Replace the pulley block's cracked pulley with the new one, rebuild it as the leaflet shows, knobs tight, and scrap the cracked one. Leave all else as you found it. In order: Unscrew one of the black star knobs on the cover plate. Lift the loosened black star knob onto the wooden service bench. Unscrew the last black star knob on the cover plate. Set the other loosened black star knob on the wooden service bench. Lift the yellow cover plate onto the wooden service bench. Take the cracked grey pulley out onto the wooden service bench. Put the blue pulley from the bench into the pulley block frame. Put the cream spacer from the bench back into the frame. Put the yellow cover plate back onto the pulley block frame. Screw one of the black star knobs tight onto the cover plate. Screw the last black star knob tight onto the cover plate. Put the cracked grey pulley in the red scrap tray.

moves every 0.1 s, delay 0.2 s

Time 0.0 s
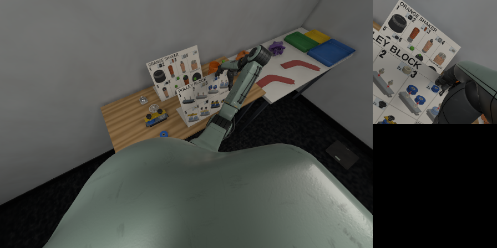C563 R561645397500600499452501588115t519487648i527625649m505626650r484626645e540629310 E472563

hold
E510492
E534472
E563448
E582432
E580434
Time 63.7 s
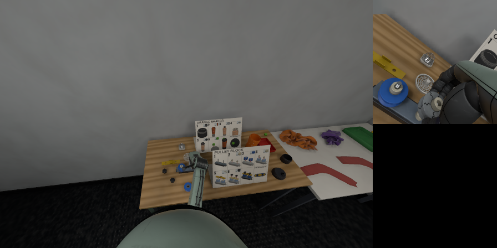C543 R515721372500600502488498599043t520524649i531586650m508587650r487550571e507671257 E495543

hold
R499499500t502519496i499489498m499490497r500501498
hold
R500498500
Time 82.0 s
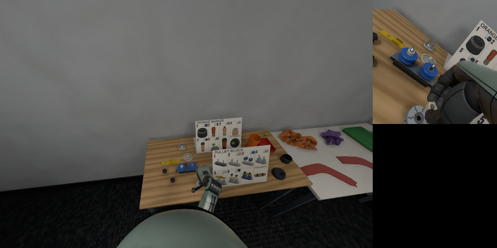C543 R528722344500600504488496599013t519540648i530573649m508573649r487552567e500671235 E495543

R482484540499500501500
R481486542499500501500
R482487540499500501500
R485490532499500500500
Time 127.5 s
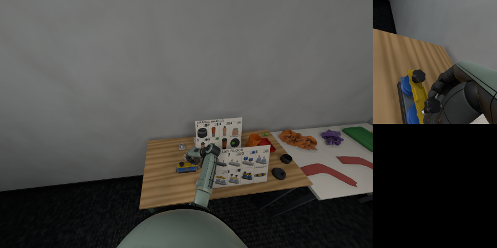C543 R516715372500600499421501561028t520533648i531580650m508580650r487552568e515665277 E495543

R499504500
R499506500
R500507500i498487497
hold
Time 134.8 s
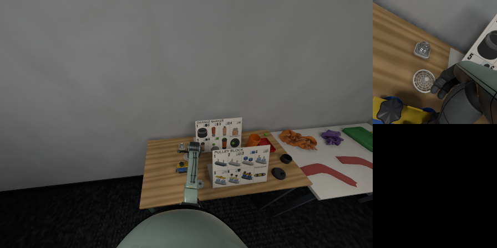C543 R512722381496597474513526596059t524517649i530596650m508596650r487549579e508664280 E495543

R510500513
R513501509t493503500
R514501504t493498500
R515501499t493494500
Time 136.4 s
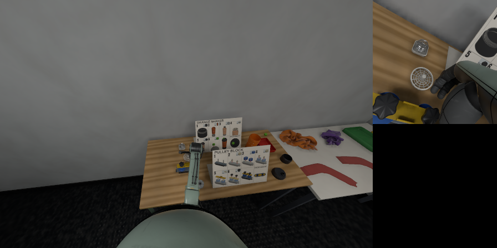C543 R513722379496597475513526596069t521507649i530596650m508596650r487549579e507665278 E495543

R498499514t500508500
R503500514t498510500
R509500512t496510500
R513501509t494510500
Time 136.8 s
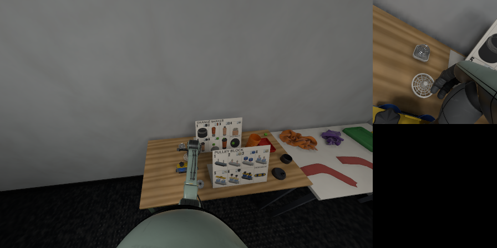C543 R512722384496597475513526596065t526511649i530596650m508596650r487549579e508663283 E495543

R516501504t491508500
R518502498t488506499
R517503492t486500499
R513501488t490494500
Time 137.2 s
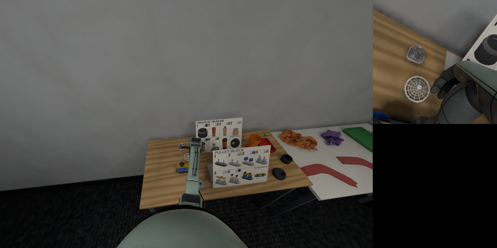C543 R517722386496597475514526596051t524526648i530596650m508596650r487549579e510662286 E495543

R507501484t493491500
R502501483t497489501
R496502484t501487501
R492502486t504488501
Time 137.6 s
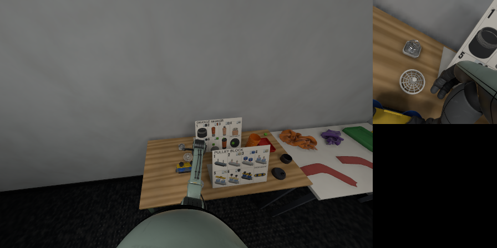C543 R520722382496597475513525596052t512524647i530596650m508596650r487549579e510664281 E495543

R488502490t507490501
R485502494t510492501
R482501499t514493501
R481502503t517494502
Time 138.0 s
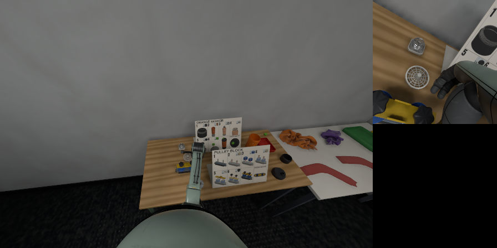C543 R517722378496597475512525596060t506517647i530596650m508596650r487549579e508665278 E495543

R482501508500501500500t521496502
R483499511t525500503
R481495510500502500500t533504503
R476489507t538510503
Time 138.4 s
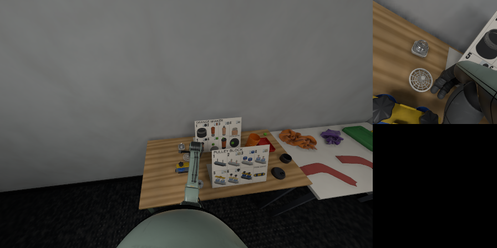C543 R513723381497597475510526596071t498506645i530596650m508596650r487549579e506664280 E495543

R477481505501505500500t541515503
R482477504502507499500t537504504i500499500m500499500
R499487494503511497500t498494500i500496500m500495500
R511492486507516497500t486489500i500495500
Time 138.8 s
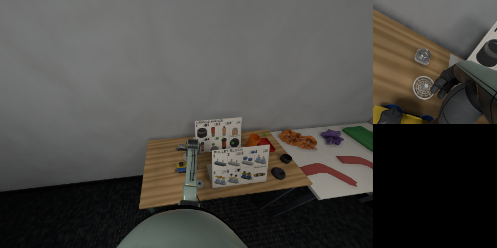C543 R509716382496597477513524596063t534513649i530596650m508595650r487549579e507664280 E495543

R517495480511520496500t488494500i500495500m500496500
R515496478512522495500t494505500i501500500m500499500
R508497481510518496500t499519500i500496500m500495499r500500498
R503498487507512497500t499502500i500499500m500499500r500500501
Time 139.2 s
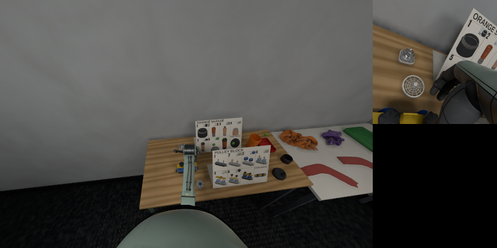C543 R513714376497600492540508591068t520504649i531591650m508590650r487549579e503669266 E495543

R502500494503506498500t499499499r500500501
R501501499501502499500t499498499
R501500500t500506500
Rt500510500
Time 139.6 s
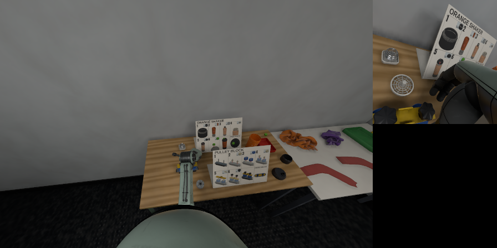C543 R515713372499600500551501586060t519510648i531590650m508589650r487549580e504670259 E495543

hold
Rt500506500
Rt500507499i500497499m500497499r500500499
R500501500t501519497i499490499m500491498r500500497
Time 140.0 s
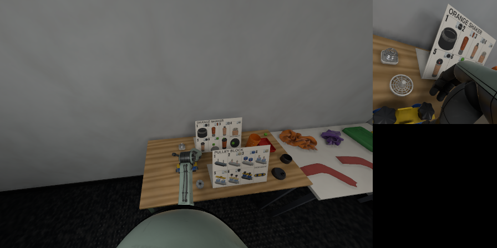C543 R515713372500600500551501586051t519520649i531590650m508589650r487549580e504670259 E495543

Rt500501500i500500501m500501500r500499500
Rr500500501
Rr500500502
Ri500502500
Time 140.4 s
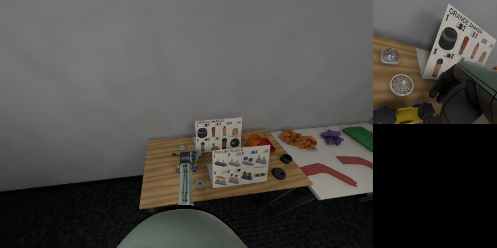C543 R515713372499600500551501586045t519524648i531588650m508589649r487548579e504670259 E495543

R500500500500501500500
R500500500500505500500
R500502500500509500500
R500507500500510500500
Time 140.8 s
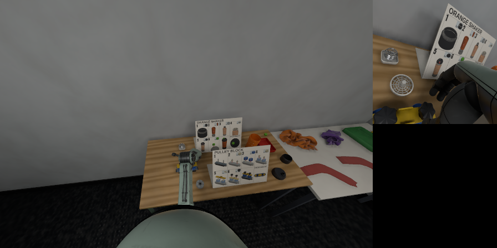C543 R515713372499600500554501584047t519523648i530589650m508589650r487548580e503670259 E495543

R500511500500509500500t500501500i500499499m500499500
R500513500
R500512500
R500507500
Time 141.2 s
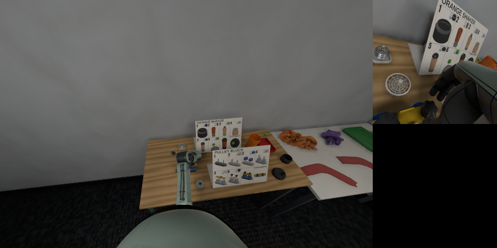C543 R515717372499600500563501577046t519523648i530588649m508589650r487548580e503670260 E495543

R500501500500500500500
hold
Rt500502500i500499500m500498500
Rt500506500i500495500m500494500
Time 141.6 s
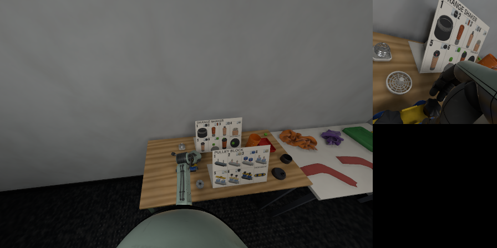C543 R515719372499600500563501577045t519524648i530588649m508588649r487548580e503670260 E495543

R500500500t500509500i500492500m500491500
Rt500510500i500490500m500490500
Rt500499500i500490500m500496500
Rt500503499i500501500
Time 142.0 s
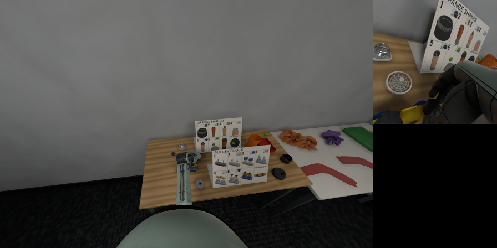C543 R515719372499600500563501577031t519530649i531580650m508580650r487548580e503670260 E495543

Rt502519495i499496498m500492496r500500497
Rt503535489i498489496m499486494r500500496
R500500500500503500500t503531490
R500499501500510500500t503533489i498487496m499485494r500500496
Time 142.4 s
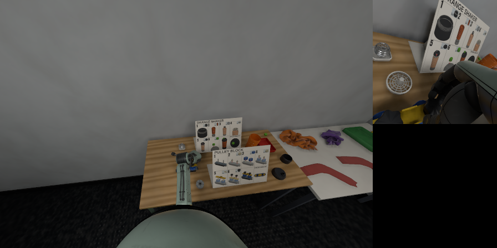C543 R515719372499600499564501577028t519532648i530579649m507579649r487549577e503670260 E495543

R501499501500516500500t504536486i498485495m500483492
R501499501500518500500t506538485i498484495m500481492r500500497
R502499500500519500500t509538485i498485495r500501497
R502499499500519500500i498486496r500501497
